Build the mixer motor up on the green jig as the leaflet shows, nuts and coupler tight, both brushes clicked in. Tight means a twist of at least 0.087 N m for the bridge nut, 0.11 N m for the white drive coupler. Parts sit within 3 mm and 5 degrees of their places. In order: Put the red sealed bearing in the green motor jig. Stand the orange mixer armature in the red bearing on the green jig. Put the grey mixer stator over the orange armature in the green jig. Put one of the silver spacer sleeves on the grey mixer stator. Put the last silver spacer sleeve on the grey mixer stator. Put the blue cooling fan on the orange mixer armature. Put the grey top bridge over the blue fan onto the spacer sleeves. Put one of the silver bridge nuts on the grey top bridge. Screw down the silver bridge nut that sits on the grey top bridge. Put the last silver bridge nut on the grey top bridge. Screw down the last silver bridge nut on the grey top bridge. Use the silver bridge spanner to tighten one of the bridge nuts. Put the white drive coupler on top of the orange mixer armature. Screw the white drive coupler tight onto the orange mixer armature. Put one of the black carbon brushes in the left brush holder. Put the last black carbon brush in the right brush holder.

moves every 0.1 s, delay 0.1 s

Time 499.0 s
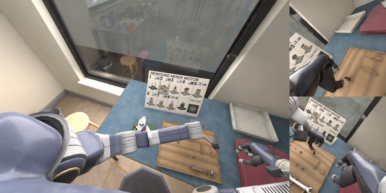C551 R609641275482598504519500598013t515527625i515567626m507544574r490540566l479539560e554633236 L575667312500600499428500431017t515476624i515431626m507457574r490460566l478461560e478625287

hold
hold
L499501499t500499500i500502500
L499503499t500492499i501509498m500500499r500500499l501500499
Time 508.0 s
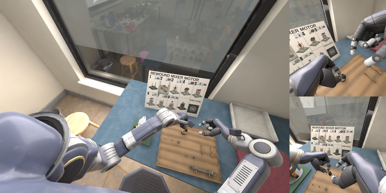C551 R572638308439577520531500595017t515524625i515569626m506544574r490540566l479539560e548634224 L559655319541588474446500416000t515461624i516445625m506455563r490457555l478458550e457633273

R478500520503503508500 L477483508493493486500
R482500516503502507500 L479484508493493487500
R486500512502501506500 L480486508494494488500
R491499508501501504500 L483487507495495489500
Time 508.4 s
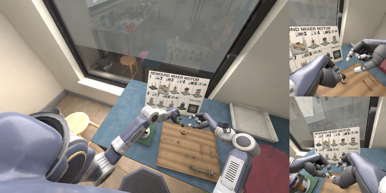C551 R561638318431567525534500594017t515524625i515569626m506544574r490540566l479539560e548634221 L550647323561573470456500410000t515461624i516445625m506455563r490457555l478458550e452634263

R494498505501501502500 L486489506496495490500
R497499502501501501500 L489491504497496492500
L492493502497497494500
L494495502498498496500
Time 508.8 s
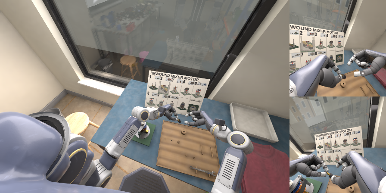C551 R559637321428564527536500593017t515524625i515569626m506544574r490540566l479539560e548634221 L544642326573561470462500407000t515461624i516445625m506455563r490457555l478458550e450634257

L496497501499499497500
hold
hold
hold
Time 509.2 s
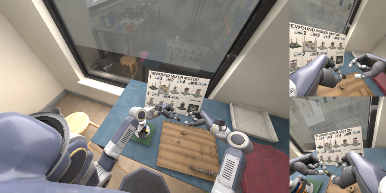C551 R559637321428564527536500593017t515524625i515569626m506544574r490540566l479539560e548634221 L542640327577557471464500407000t515461624i516445625m506455563r490457555l478458550e450634256

hold
hold
L501500498
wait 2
R498500499
R491505500498503500500
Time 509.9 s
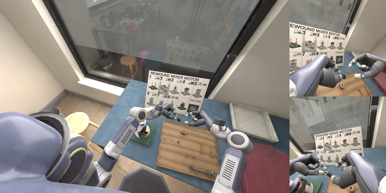C551 R559637321428564527536500593017t515524625i515569626m506544574r490540566l479539560e548634221 L543640326577557471464500407000t515461624i516445625m506455563r490457555l478458550e450634256

R485510500496506501500 Lt502491497
R483512501497505501500
R484512502498503501500
R488510503
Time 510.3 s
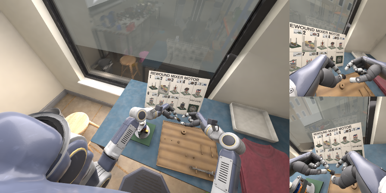C551 R553641322429564529541504591017t515524625i515569626m506544574r490540566l479539560e549634216 L543640326577557471464500407000t515461624i516445625m506455563r490457555l478458550e450634256

R493507503
R496503501
hold
R500499499
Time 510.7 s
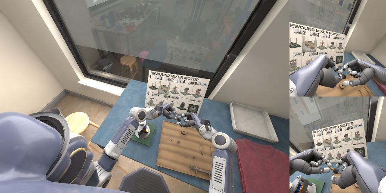C551 R550645323429564529542506590017t515524625i515569626m506544574r490540566l479539560e549633214 L543640326577557471464500407000t515461624i516445625m506455563r490457555l478458550e450634256

hold
Rt500506500i500493500
hold
Rt499506500i500492500
Rt500505500i501492500
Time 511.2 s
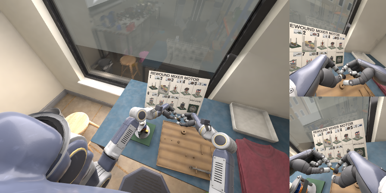C551 R550645323429564529542506590011t515528625i515564626m506544574r490540566l479539560e549633214 L543640326577557471464500407000t515461624i516445625m506455563r490457555l478458550e450634256

Rt500505500i501492500
Rt500505500i501492499
Rt500506498i501491497
Rt501517494i503481492m500500497r500500498l500500498
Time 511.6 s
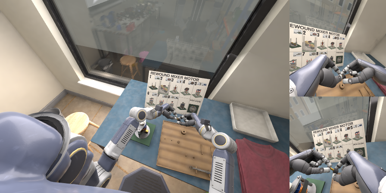C551 R550645323429564529542506590005t515531625i516558627m506544574r490540566l479539560e549633214 L543640326577557471464500407000t515461624i516445625m506455563r490457555l478458550e450634256

Rt503528488i506472486r500500497
Rt503530487i506470485m500500497l501500497 Lt501493498i502508497
Rt503530487i506469484m500500497r500500497 Lt500496499i501505499r500501501l500500501
Rt503529488m500500497r500500497l501501498 Lt500497499i501504499m500500502r500501502l501501502
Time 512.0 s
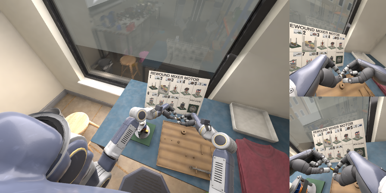C551 R550645323429564529542506590002t515533624i516557626m507544572r490540563l479539557e549633214 L543640326577557471464500407000t516461624i516445625m506455563r490457555l478458550e450634256

Rm500500497l500500498 Lm500501503r500501503l501501503
Rm500500497r500500497l500500498 Lm500501503r500501503
Lt500495499i500503499m500500502l500501502
Rm500500497r500501497l500501498
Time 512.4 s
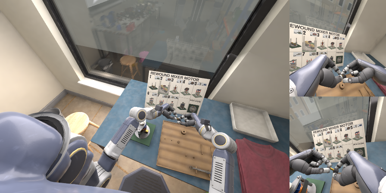C551 R550645323429564529542506590002t515533624i516557626m507544568r490540560l479540555e549633214 L543640326577557471464500407000t516462624i517445626m506456566r490458559l479459553e450634256

hold
Rm500500497r500501498l500501498
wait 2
Rt502515495i503484494
Rt501500500i500499500m500500501l500500501
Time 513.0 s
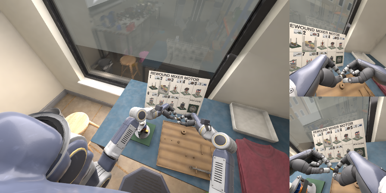C551 R550645323429564529542506590002t515533624i516557626m507544564r490541557l479541552e549633214 L543640326577557471464500407000t516462624i516444626m506456567r490458559l478460554e450634256

Rt500498500i500501500
Rt500497500i499502499 Lt500494498i501505498m500500501
Rt500497500i500503499 Lt500496499i501504499
Rt500493500i499509499m500500502r500500502l500500501 Lr500500501
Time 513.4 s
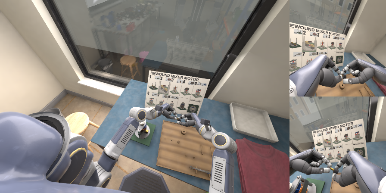C551 R550645323429564529542506590006t515531624i516559626m507544565r490541557l478541553e549633214 L543640326577557471464500407000t516462624i516444626m506456567r490458559l478460554e450634256

Rt500495500m500501504r500498503l500500503
Rt500498500i499505500m500500504r500499505l500500503
Ri499501500m500500504l501498505
Rl501498503
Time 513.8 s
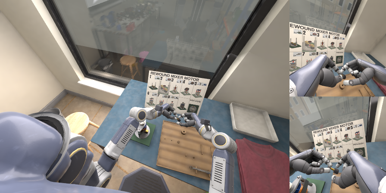C551 R550645323429564529542505590015t515526624i516567626m507545569r491540561l478541556e549633214 L543640326577557471464500407000t515462624i517444626m506456568r490458560l478460554e450634256

Rm500500502r500500502l501499503
Rm499500502r500500502
hold
R501498499m500500502r500500502l500500501
Rm500500502
hold
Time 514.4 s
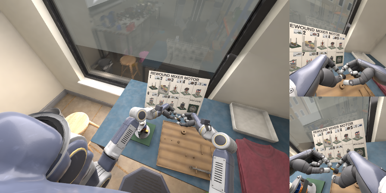C551 R550644323429564529542506590014t515527624i515567626m506544572r491540565l479539559e549633214 L543640326577557471464500407000t515462624i517444626m506456568r490458560l478460554e450634256

Rm500500502
hold
hold
R500499498
R500498498
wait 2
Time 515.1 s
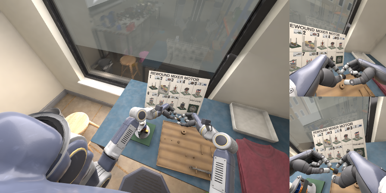C551 R550644323429564529542505590014t515527624i515567626m506544574r491540566l479539560e549633214 L543640326577557471464500407000t515462624i517444626m506456568r490458560l478460554e450634256

hold
Rt500505500i500495500
hold
Rt500505500i501494500
Rt500504500i501494500
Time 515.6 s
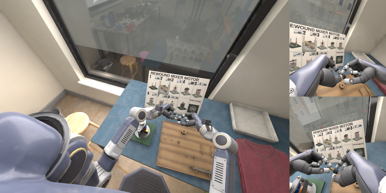C551 R550644323429564529542506590008t515531624i515563626m506544574r491540566l479539560e549633214 L543640326577557471464500407000t515462624i517444626m506456568r490458560l478460554e450634256

Rt500504500i501494500
Rt500504500i500496500
Rt500506498i501493497
Rt501517494i503483493m500500497r499501498l500500498
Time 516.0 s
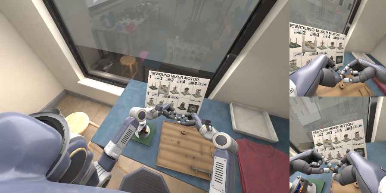C551 R550644323429564529542506590004t515533625i516560626m506544574r491540566l479539560e549633214 L543640326577557471464500407000t515462624i517444626m506456568r490458560l478460554e450634256

Rt503527488i505473487r500500497
Rt503528487i505472486m500500497l501500497
Rt503528488i505471486m500500497r500500497
Rt503527488m500500497r500500497l501501497
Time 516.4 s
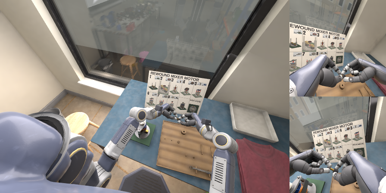C551 R550644323429564529542506590001t515535624i516559625m506544571r490540563l479539557e549633214 L543640326577557471464500407000t515462624i517444626m506456568r490458560l478460554e450634256

Rm500500497
Ri505472486m500500497r500500497l500500498
Rm500500497l500500498
hold
Rm500500497r500501498l500501498
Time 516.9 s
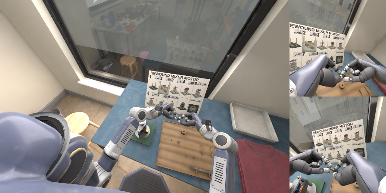C551 R550644323429564529542506590001t515535624i516558625m507544567r491540559l479540554e549633214 L543640326577557471464500407000t515462624i517444626m506456568r490458560l478460554e450634256

Rt501514495i502485494m500500499r500500499l500500499
Rt500499500i499500500m500500501r500500501l500500501
Rt500498500i500501500
Rt500498500i500503500
Rt500497500i500503500
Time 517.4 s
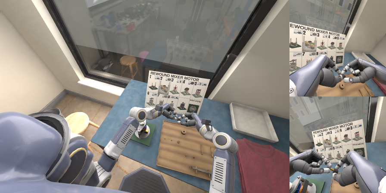C551 R550644323429564529542506590005t515533624i516560626m507544567r491540559l479540554e549633214 L543640326577557471464500407000t515462624i517444626m506456568r490458560l478460554e450634256

Rt500496500i500505500m500500502r500500502l500500501
Ri499504500m500499504l500500502
Rm500499505l500500503
Rm500499504r500500502
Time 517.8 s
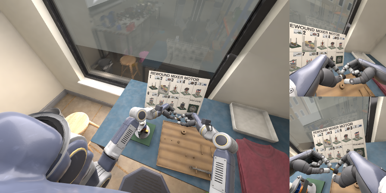C551 R550644323429564529542506590010t515529624i516565626m507544569r491540561l478540555e549633214 L543640326577557471464500407000t515462624i517444626m506456568r490458560l478460554e450634256

hold
Rm500500502r500500502l500500502
Rr500500502
R499500499m499501502
R498501499r499500503l501499501
hold
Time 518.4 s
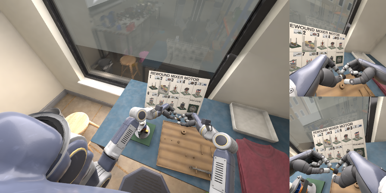C551 R550644323429564529542505590011t515529624i515566626m506543574r491540564l478540559e549633214 L543640326577557471464500407000t515462624i517444626m506456568r490458560l478460554e450634256

hold
hold
Rt500504501i500494500
hold
Rt500504500i501494500
